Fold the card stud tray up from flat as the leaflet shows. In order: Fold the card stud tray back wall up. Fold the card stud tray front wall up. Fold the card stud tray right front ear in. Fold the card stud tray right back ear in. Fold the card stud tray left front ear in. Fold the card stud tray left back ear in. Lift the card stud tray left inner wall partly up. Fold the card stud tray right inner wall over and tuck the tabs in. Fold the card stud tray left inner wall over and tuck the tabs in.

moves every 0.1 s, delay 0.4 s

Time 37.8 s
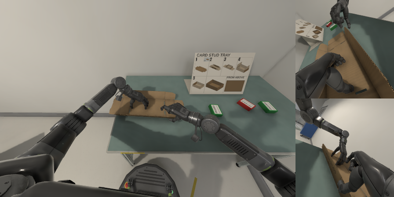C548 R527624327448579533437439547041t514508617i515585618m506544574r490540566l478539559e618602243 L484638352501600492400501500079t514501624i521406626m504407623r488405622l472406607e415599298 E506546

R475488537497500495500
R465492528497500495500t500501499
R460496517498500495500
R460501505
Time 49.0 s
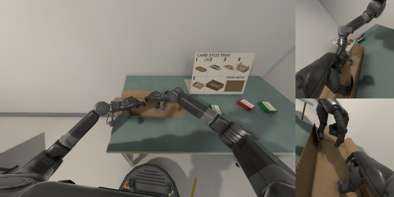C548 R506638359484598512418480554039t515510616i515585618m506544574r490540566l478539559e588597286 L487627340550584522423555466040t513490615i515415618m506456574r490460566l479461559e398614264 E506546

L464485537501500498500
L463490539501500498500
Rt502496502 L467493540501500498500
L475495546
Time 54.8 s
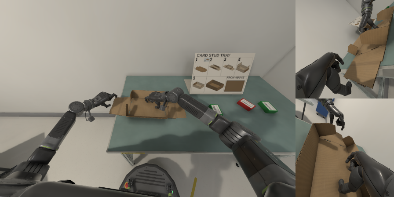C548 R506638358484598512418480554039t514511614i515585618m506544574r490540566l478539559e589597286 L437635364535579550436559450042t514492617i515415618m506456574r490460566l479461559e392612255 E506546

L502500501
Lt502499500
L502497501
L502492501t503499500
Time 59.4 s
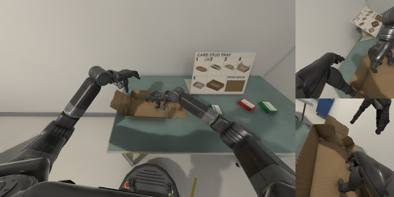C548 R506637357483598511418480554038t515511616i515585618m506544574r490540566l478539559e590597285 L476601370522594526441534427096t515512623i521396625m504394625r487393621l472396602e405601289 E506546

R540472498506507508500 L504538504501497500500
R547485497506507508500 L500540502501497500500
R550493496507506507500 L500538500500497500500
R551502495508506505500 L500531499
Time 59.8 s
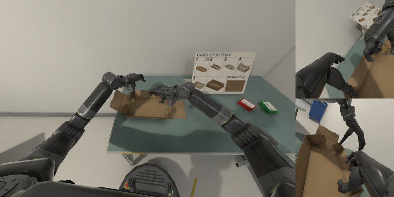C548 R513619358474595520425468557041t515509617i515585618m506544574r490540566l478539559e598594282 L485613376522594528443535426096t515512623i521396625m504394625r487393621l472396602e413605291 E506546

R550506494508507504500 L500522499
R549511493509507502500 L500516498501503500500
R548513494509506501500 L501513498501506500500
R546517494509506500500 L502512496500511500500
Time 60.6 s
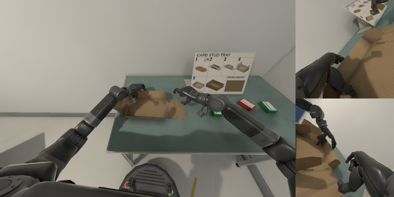C548 R551618356468584544440446560041t515509617i515585618m506544574r490540566l478539559e620592257 L486633378522593529443536427096t515513623i521396625m504394625r487393621l472396602e415612285 E506546

L503514492500518499500t497500500
R499501501 L502514492501513500500
Lt495500499i503503501
R499500501 Li503502501
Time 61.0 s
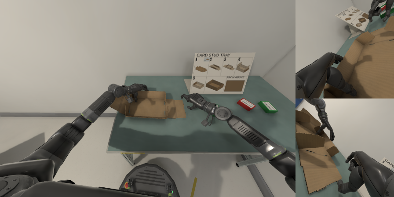C548 R562630355471580553444441558041t515509617i515585618m506544574r490540566l478539559e622595247 L488633377527594523428535440096t518512623i519392623m504394625r487393621l472396602e412607290 E506546

Lt495500499
Lt495500500
L498514499501501498500t495500500i501500500
Lt494500500
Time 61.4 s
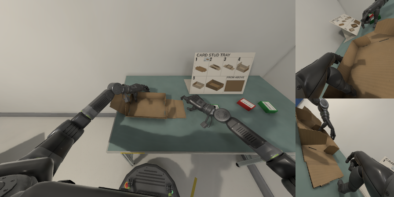C548 R562631355472580553444441558041t515509617i515585618m506544574r490540566l478539559e621597246 L489633375529594519421535450096t517512623i521395624m504394625r487393621l472396602e412604292 E506546

R498499503
R497499503 L498514498
Lt494501499i500499500
Lt493501499
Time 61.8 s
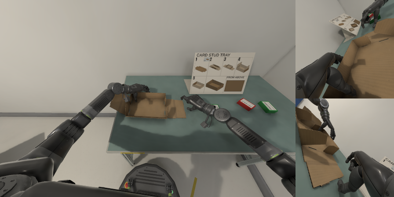C548 R562631355472580553444441558041t515509617i515585618m506544574r490540566l478539559e621597246 L489633375529594518421534450096t517512623i522395625m504394625r487393621l472396602e412604292 E506546

hold
hold
R497506501
R495511501 L497514500502500498500
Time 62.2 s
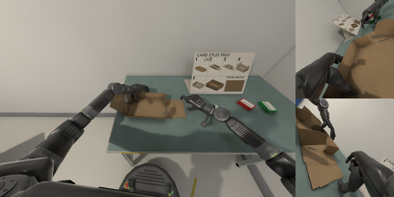C548 R562631355472580553444441558041t515509617i515585618m506544574r490540566l478539559e620597247 L489633375529594518421534450096t516512623i522395624m504394625r487393621l472396602e412604292 E506546

R493512501 Li499500500
R493507502
R491504502 Lt493501498
R489502502500500500500e501497505
Lt492501498
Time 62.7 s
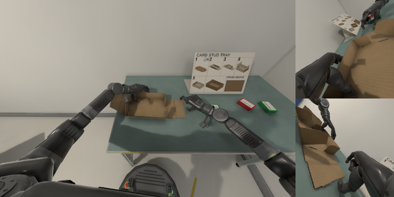C548 R561633355472580553443441558041t515509617i515585618m506544574r490540566l478539559e619599247 L489633375529594518421534449096t516512623i522394624m504394625r487393621l472396602e412604292 E506546

Rt502499500 L497514499t496502499
R495502502t503499500 Lt497502500i501502501
Lt492501499
Rt504499500 Lt493501499i501502501
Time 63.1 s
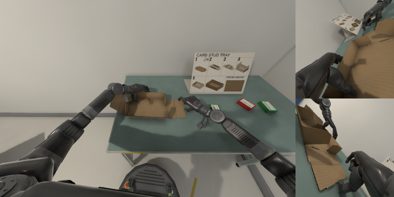C548 R559635356472580554443441558040t513509617i515585618m506544574r490540566l478539559e618599248 L489633375529594519421534448096t516512623i520393624m504394625r487393621l472396602e412604293 E506546

R496500501t504500500 Lt491501498
R495498501t505500500
R495495502
R496492501 Lt492500499i501501501
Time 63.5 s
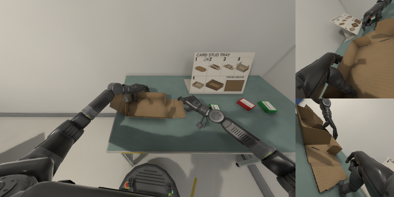C548 R558634356472580554443441558041t513508617i515585618m506544574r490540566l478539559e619598249 L489633375529594519421534449096t516512623i521394624m504394625r487393621l472396602e412604292 E506546

R499491501t505501500 Lt495500499
R503494501t504502500 Lt498499499
R506499501 Lt500499499
R506505501 Lt502499500
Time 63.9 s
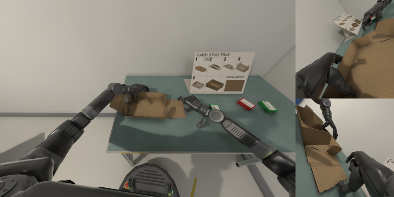C548 R558634355472580553443441558042t514507617i515585618m506544574r490540566l478539559e619597249 L489633375529594519422534448096t514513622i521394624m504394625r487393621l472396602e411604292 E506546

R504508501t498500500 Lt498499500
R500508501t497500500 Lt499499500i501500500
R496505501 Lt497499500
R494502501t498500500 Lt496498500
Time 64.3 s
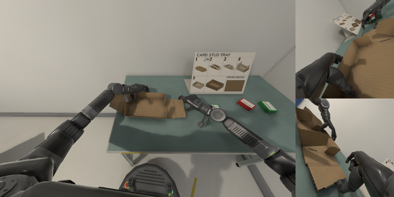C548 R559632355472579554443441558041t518509617i515585618m506544574r490540566l478539559e620597248 L489633375529594519422535449096t515513621i521395624m504394625r487393621l472396602e412604292 E506546

R493501501 Lt497498501
R493501502t500499500 Lt501499501
R493498502
R495493502e505490505 Lt498498501
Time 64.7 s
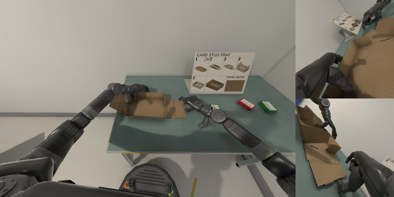C548 R560634355471579554444441558041t516509617i515585618m506544574r490540566l478539559e619599247 L489633375529594519421535449096t516513621i521395624m504394625r487393621l472396602e412604292 E506546

R496488501t502499500 Lt499498500
R497485501 Lt502498500
R495483501499501500500t503501500e506488505 Lt497497500i500499499
R492479502497502499500e503493506 Lt501497501
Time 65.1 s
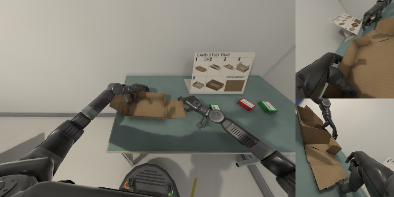C548 R558634356472580554444441558041t514508617i515585618m506544574r490540566l478539559e619598249 L489633375529594519421535449096t516513622i522395624m504394625r487393621l472396602e412604292 E506546

R489475504495503497500e496503506
R484472505493504496500t504502500 Lt497496501i500498499
R479468506491505496500 Lt501496501i500497499
R472468507490506496500t505502500
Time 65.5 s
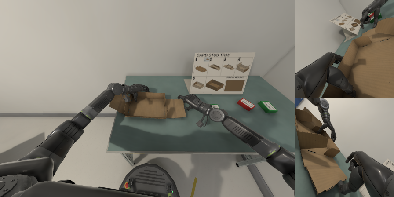C548 R557629355472580553444441558042t513507617i515585618m506544574r490540566l478539559e622593250 L489633375529594519421534449096t516513621i522395624m504394625r487393621l472396602e412604292 E506546

R466469508490507496500 Lt501496502
R461474508489507496500 L499513498501501498500
R457479509489507496500t505501499
R454487509489507497500 Lt497496501i501500500
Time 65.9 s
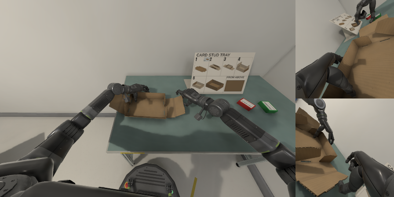C548 R552619357478585548444449565042t513508617i515585618m506544574r490540566l478539559e619595254 L489633375529594519421534449096t516512621i521395625m504394625r487393621l472396602e411604292 E506546

R455494508490507497500 Lt498496501
R462500506493505498500 Lt497496500
R479499502496503499500t501499500 Li501501500
R510492496498503500500 Lt498496501
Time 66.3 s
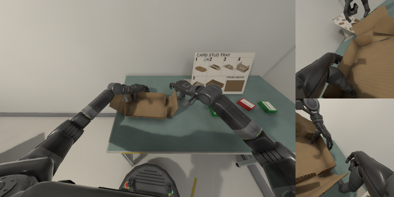C548 R539608359487592537447462576040t515509617i515585618m506544574r490540566l478539559e608598269 L489633375528594519421534449096t516511622i521393624m504394625r487393621l472396602e412604292 E506546

R535486488500506501500 Lt496496501
R546491479501512502500t500499501 L500513498t497496501
R542501471502517503500t498500501 Lt496496501
R537506468502519503500 Lt497496501i500497499
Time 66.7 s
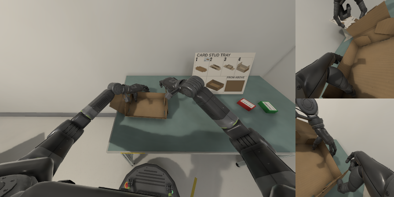C548 R526607360492596528452472583040t517509616i515585618m506544574r490540566l478539559e596598280 L489633375528594518421534449096t516511622i521393624m504394625r487393621l472396602e412604292 E506546

R534508468502520503500 Lt499496501
R533510469502520503500t499500500 Lt497496501
R530513471501520503500 Lt498496501i501498499
R524518474499520503500 Lt502497501
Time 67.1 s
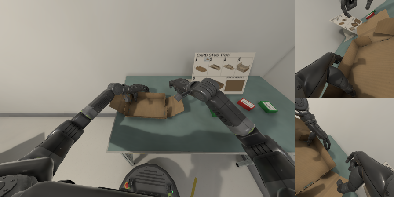C548 R540604353493595530465470588042t517508617i515585618m506544574r490540566l478539559e606599271 L489633375528594519421534449096t515512622i521396625m504394625r487393621l472396602e412604292 E506546

R517523479497520502500 Lt497496501
R509530485495520502500e489516489 Lt498496501
R502535490493520501500
R498539494491519501500
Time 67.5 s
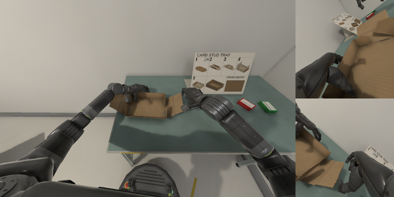C548 R553607340497594534491466593041t515508617i515585618m506544574r490540566l478539559e613602255 L489633375528594519421534449096t515511622i521394624m504394625r487393621l472396602e412604292 E506546

R496534496492516501500 Lt500496501
R497520498495510500500 Lt498496501
R498507500 Lt502497501
hold
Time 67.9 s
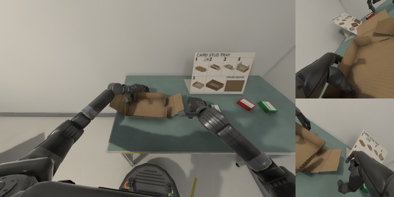C548 R558618333503596529517471594041t515508617i515585618m506544574r490540566l478539559e610609249 L489633375529594519421534449096t515512622i521395624m504394625r487393621l472396602e412604292 E506546

Lt499496501i500497498
Lt498496501
Li500496498
R500500501
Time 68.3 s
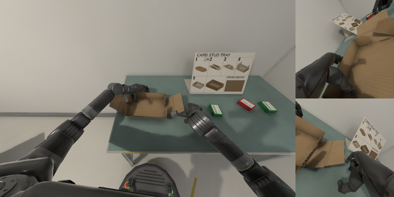C548 R558627331506597522532478592041t515508617i515585618m506544574r490540566l478539559e603614250 L489633375529594519421534449096t515511622i521395624m504394625r487393621l472396602e412604292 E506546

R501500502 Lt497496501i501495497
Lt499497501
Lt498497501
hold
Li501495497
Lt499497501
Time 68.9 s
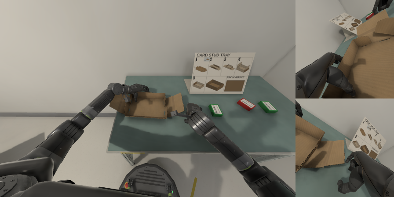C548 R558627331506597521532478592041t515508617i515585618m506544574r490540566l478539559e604614250 L489633375528594519421534449096t515511621i521394624m504394625r487393621l472396602e412604292 E506546

Rt500499501i501502502m500500502 Lt497496501
Rt501493504i502508505m499503517r500498508l500500502 Lt498497501
Rt499487506i504515506m498522541r498507535l501498520 Lt502497501
Rt498484504i505516503m498544544r497538553l498518544 Lt499497501
Rt500489502i504508502m499552530r494565542l494554542 Lt497496501
Rt503493500m500540510r499556517l492564519 Lt497496501
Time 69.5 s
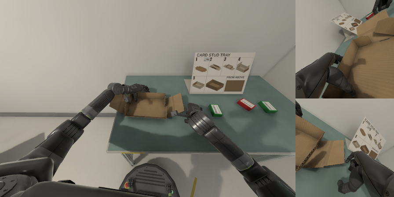C548 R558627331506597521531478592042t515508618i515586619m506543575r490540566l478539559e604614250 L489633375528594519421534449096t515511622i521392623m504394625r487393621l472396602e412604292 E506546

Rt501497500i501502500m500521501r502526501 Lt499497501
Rm500509499r502510498l499517494 Lt498496501
R498500501l500505497 Lt499497501
R488499501504501499500 Lt500497501
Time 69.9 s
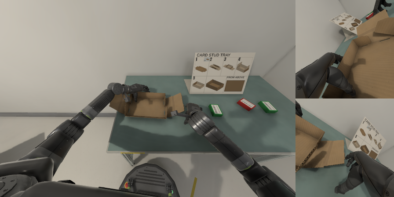C548 R558627331506597521531478592089t514491623i520604624m504585625r486576622l476559606e604614250 L489633375528594519421534449096t515511622i521392623m504394625r487393621l472396602e412604292 E506546

R474497500508503498500 L499513500501500498500t498496500
R470495499512504497500 L499513500501499497500
R475494498513503496500 Lt502497501i501497498
R481495497513503495500e487507499 L499513499502501497500t498496501i501497498
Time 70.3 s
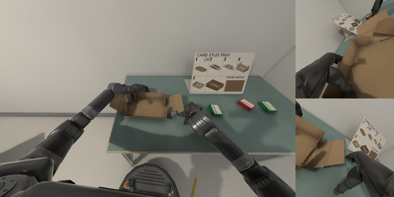C548 R558627331506597521531478592096t515488623i521606624m504606626r488605622l472602603e604614250 L489633375528594519421534449096t515511622i521392623m504394625r487393621l472396602e412604292 E506546

R482496497513503495500i501499501 Lt497496501
R476496496513507495500 L500513498t498496501
R468496496513511494500 Lt497496501i500497498
R464496498511512495500i500499500 Lt499496501
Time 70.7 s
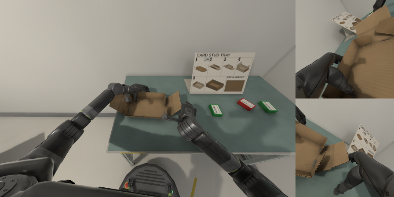C548 R549625331511593535534464587096t515488623i521607624m504606626r488607622l472601604e596619251 L489633375528594519422534447096t516512621i521392623m504394625r487393621l472396602e412604292 E506546

R466497501508510495500e450515504 Lt497496501i501497498
R477497511504503498500e466509504 Li501497498
R486498521500496500500i500499501e485501508 Lt499497501i501498498
R495497530497491501500i500499501
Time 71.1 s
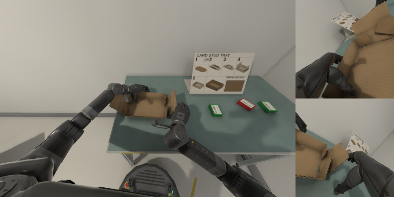C548 R540623330521584549539447575096t515488623i521606624m504606626r488607622l472601604e586623252 L489634375528594519422534447096t515511622i521392623m504394625r487393621l472396602e412604292 E506546

R497497532495489502500i500499500 Lt498497500
R496497528495486502500 Lt501497501
R493498520496484501500
R491499513496482501500i501504499 Lt499496501
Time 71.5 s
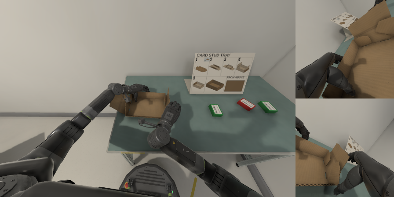C548 R531621333527580554541440569096t515488623i521605624m504606626r488607622l472601604e573627254 L489633375528594519422534447096t515511622i521392623m504394625r487393621l472396602e412604292 E506546

R489500509495482502500i501506498 Lt498496501
R489501507493483502500t503504502i501506498e516490509
R488503506491485501500i501504498
R489505507488487501500t503505502 Lt497496501
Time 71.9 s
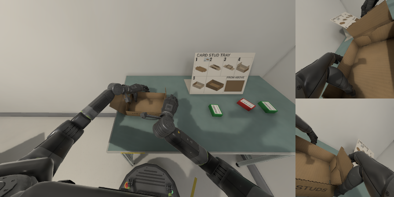C548 R528621343516584553529445579096t513486622i521601626m504606626r488607622l472601604e576624259 L489633375528594519422534448096t516511622i521393623m504394625r487393621l472396602e412604292 E506546

R489506508486489500500t503506502i503503499 Lt498496501
R492506508486491500500 Lt500497501
R494506507487493500500t503506502i504504499 Li501497498
R496507506487495500500t503507502 Lt498497501
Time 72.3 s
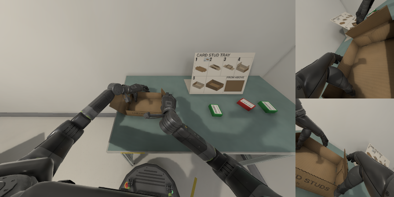C548 R525621345504587548513451586096t514485622i520605624m504606626r488607622l472601604e582621262 L489633375528594519422534448096t515511621i521393623m504394625r487393621l472396602e412604292 E506546

R497507506488496499500
R499505502489493498500i501499500 Lt502497501
R502503497491489498500t502506502i499498501 Lt498496501
R505501493492486498500i498498501 Lt499497501
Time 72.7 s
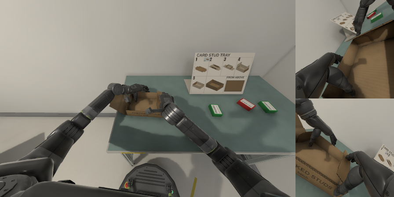C548 R521623346498595531500469595096t515486622i521608623m504606626r488607622l472601604e582617268 L489633375528594519422534447096t515511621i521393623m504394625r487393621l472396602e412604292 E506546

R506500491492485498500t499503501i498498501 Lt497497501
R506500493492486498500t498501500m501495501
R505501496493486498500t498499499m501494501
R505501498494486498500t498496499 Lt499497501
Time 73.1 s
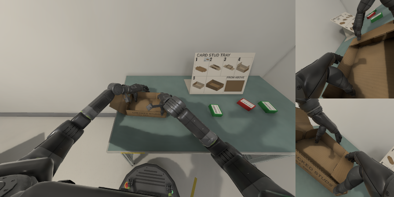C548 R521624346497598518490482598096t518490624i523608623m503609625r488607622l472602604e583615271 L489633375528594519422534448096t516511622i521393623m504394625r487393621l472396602e412604292 E506546

R505501498494486498500t499495499m501493501 Lt497496501
R505501498494487498500e512488505 Lt498496501
R504501498494487498500m501494501
R505504500495484498500 Lt500497501
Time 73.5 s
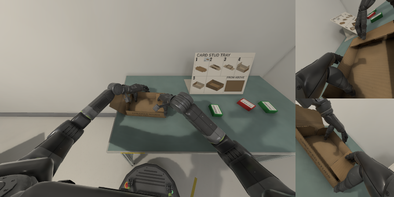C548 R523624342497600509470491595096t516493624i521606624m504610625r488607622l472602604e588611272 L489633375528594519422534447096t515511622i521393623m504394625r487393621l472396602e412604292 E506546

R505506504497481499500m501495501 Lt497496501i500496498
R506508506499479500500 Lt498496501
R506509507499479500500m501497501 Lt497496500
R505507505499485500500m500499501 Lt502497501
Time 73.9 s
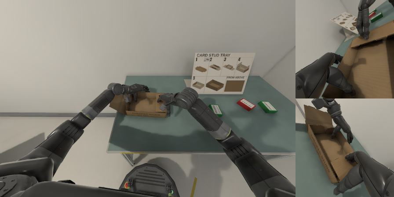C548 R525623341499600503453497588096t515488623i521606624m504607625r488607622l472602604e593607274 L489633375528594519422534447096t515511622i521393624m504394625r487393621l472396602e412604292 E506546

Lt499496501
R501504501499498499500m500501501
R500503501m500501501 Lt497496501
Rm500501500 Lt498496501
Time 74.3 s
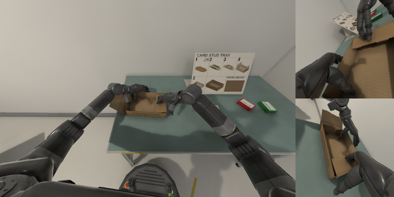C548 R527625342499600501431499573096t516488623i521606624m505603625r488607622l472602604e596604275 L489633375528594519422534447096t515511622i521392623m504394625r487393621l472396602e412604292 E506546

Rm500501500 Lt502497501
Lt497496501i501497498
Rm499501500 Lt498496501i501497498
Rm499501500 Lt501497501i501497498
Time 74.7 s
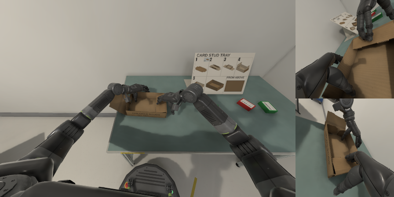C548 R527626343499600501426499568096t516488623i521606624m505604626r488607622l472602603e597603275 L489633375528594519422534448096t515511622i521392623m504394625r487393621l472396602e412604292 E506546

R500503503500498498500t499504501i500496501m499496500r500496500l500496502 Lt497496501
R502505506504493495500t499510501i500490501m499490499r500490500l500491504
R504507510508488493500t500511501i500488501m500489500r500488500l500489505 Lt498496501
R506507513511486491500t500513500i500488500m500487500r500488500l500489503
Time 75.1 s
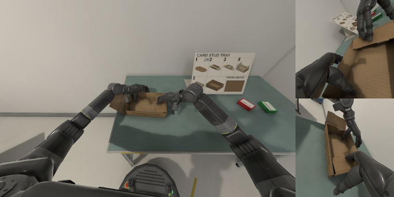C548 R527626343499600501426499568096t516488623i521606624m505606626r488607622l472602603e597603275 L489633375528594519422534447096t515511622i521392623m504394625r487393621l472396602e412604292 E506546

R506507515512486491500t500512500i500489500m499487501r500488500l500488501 Lt497496500
R506507517512486491500t500512500i500489500m499487501r500488500l500490500
R506507517512487492500t500512500i500488500m499488500r500488500l500497499
R505505515510489493500t500501500i499500500m499500500r500498500l500506500
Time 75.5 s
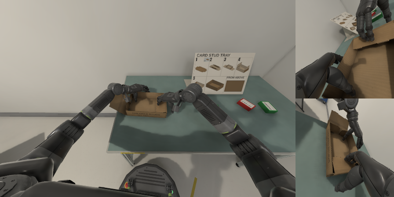C548 R528627345503600507421499561086t515497624i521595626m505601625r488597622l473592608e598602276 L489633375528594519422534447096t515511622i521392623m504394625r487393621l472396602e412604292 E506546

R504504512508491494500t500503500i499499500m500502500 Lt499497501
R504504511506493494500l500504500 Lt497497501
R503504511507492494500t500507500i500493500m500497500r500498500l500497500 Lt498497501
R503504514510490492500r500497500
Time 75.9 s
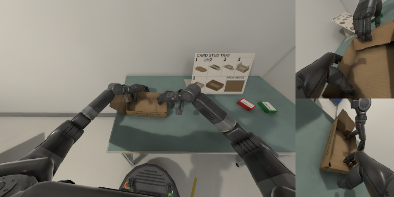C548 R530628351511596525410499544058t515512624i521584626m504587626r488582622l473579609e598600277 L489634375528594519422534447096t515511621i521392623m504394625r487393621l472396602e412604292 E506546

R503504515512488491500 Lt502497501
R503504516512487490500 Lt497497501
R502504515512488490500 Lt499497501i501498498
R501505513512489491500 Lt497496501
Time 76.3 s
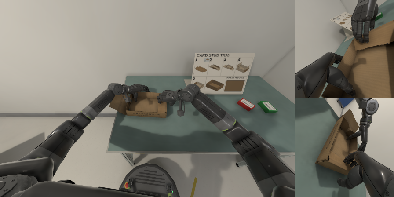C548 R530629354513593534406501534058t515515624i521586625m504589626r488583622l472586609e599599278 L489633375528594519422534447096t515511622i521392623m504394625r487393621l472396602e412604292 E506546

R500509511511491491500 Lt498497501
R499517510509492490500 Lt497496501
R498521509507494491500i500497500 Lt499497501
R499515505504497494500t500504499i500493499m500496499r500496500l500496500 Lt497496500
